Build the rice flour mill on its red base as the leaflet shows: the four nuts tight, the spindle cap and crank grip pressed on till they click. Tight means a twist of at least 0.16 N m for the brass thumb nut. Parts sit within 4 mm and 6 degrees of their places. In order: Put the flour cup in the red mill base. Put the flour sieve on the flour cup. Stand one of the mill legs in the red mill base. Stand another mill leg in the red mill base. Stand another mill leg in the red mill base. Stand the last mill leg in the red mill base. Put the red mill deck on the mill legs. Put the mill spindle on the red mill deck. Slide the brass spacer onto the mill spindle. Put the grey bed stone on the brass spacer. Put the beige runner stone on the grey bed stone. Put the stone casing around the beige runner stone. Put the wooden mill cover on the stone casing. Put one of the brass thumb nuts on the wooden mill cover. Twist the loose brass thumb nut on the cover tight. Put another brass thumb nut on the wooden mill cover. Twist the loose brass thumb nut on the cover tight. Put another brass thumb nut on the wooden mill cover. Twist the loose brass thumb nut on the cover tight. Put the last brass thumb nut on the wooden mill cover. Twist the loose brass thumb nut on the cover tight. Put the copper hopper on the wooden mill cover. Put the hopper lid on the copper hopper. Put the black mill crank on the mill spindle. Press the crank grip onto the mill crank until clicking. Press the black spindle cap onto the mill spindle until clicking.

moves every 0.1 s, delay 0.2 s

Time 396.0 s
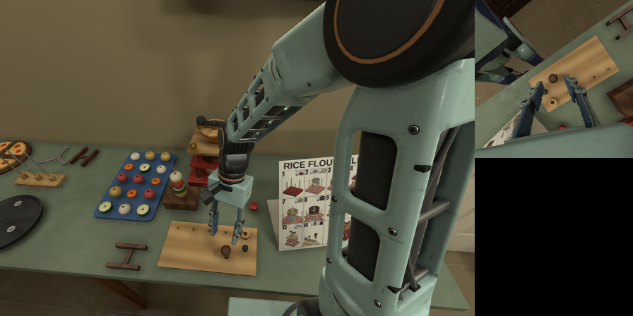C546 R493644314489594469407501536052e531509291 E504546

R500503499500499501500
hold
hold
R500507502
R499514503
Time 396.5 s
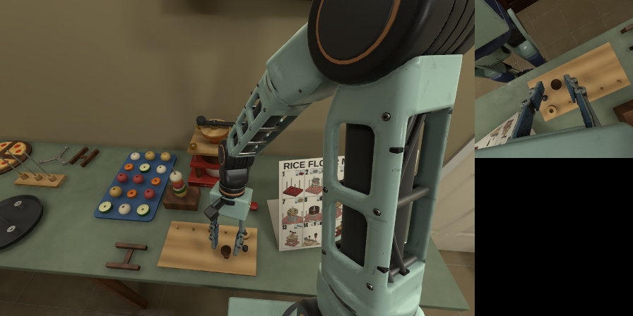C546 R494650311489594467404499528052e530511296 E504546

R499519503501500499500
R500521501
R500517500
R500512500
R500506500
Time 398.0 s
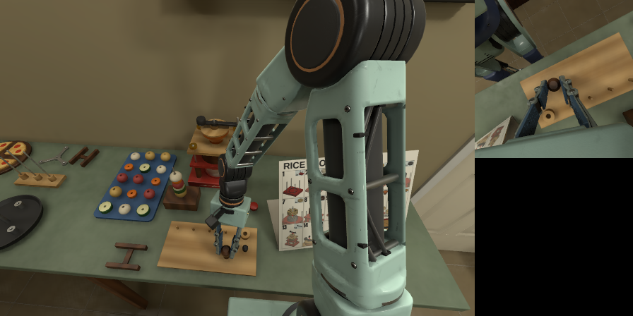C546 R493661312490594468404500528029e528518306 E504546

R500483500
R500480500
R500482500
R500490500
R500497500
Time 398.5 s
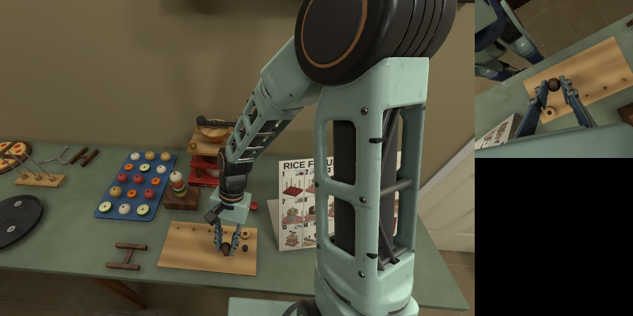C546 R493655312490594468404499528029e529514301 E504546

hold
hold
R500490505500506500500
R500479511500514500500
R500466517500522500500
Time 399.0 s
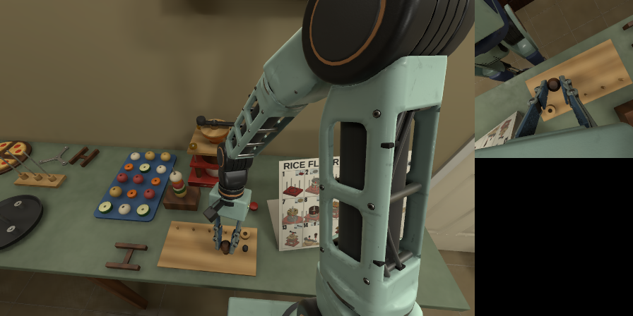C546 R493652312490594468404500528029e530513299 E504546

R499456524500529500500
R499446529499534500500
R499444531499536500500
R500446535499538500500
R502450538499539500500
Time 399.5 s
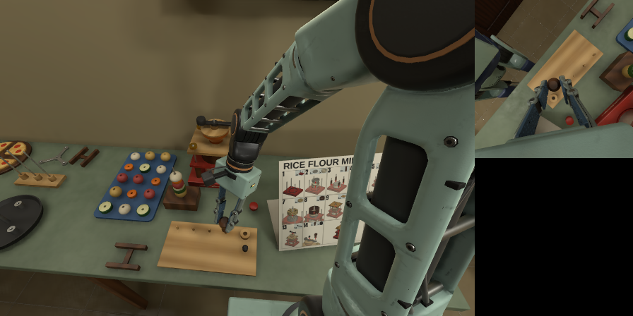C546 R493632323477594476426500568029e534505282 E504546

R504455543499539500500
R505461546500538500500
R506465550500539500500
R508468553500540500500
R509470553500539500500
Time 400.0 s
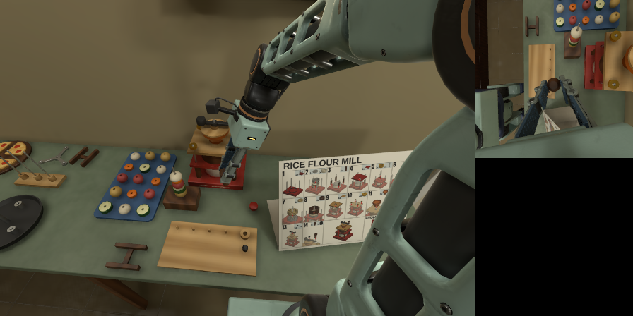C546 R495605344467594496489501599029e536502270 E504546

R508472553501538500500
R509474554501539500500
R509479554501538500500
R508487552501534500500
R507493548501529500500
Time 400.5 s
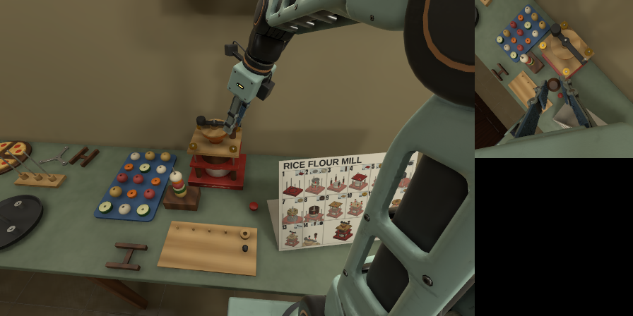C546 R499589373473594519559501580029e535503277 E504546

R506498536501522500500
R504501524501514500500
R502501513502507499500
R500501504501502500500
hold
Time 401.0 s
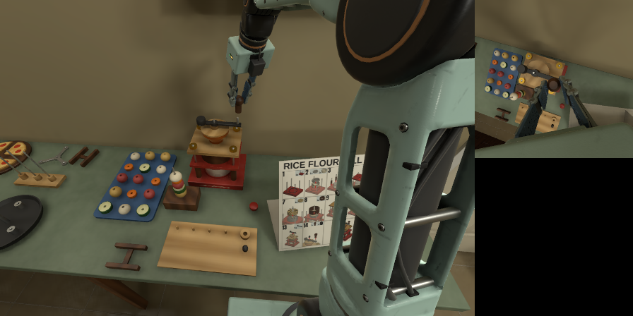C546 R504585395485594529590501543029e532508290 E504546

R500500499500500500500
hold
R499501499
R499506499
R498512498
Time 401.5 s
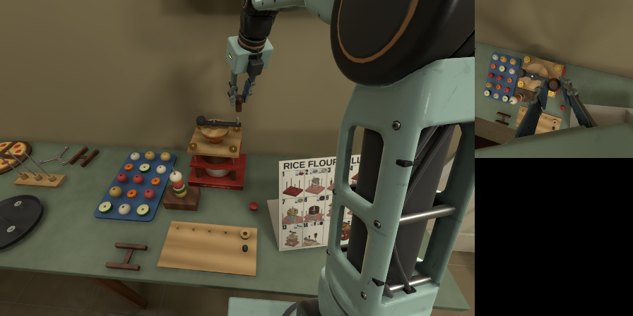C546 R503585396485594531591501541029e532508290 E504546

R498513499
R499512499
R500511499
R500511500
R500510500
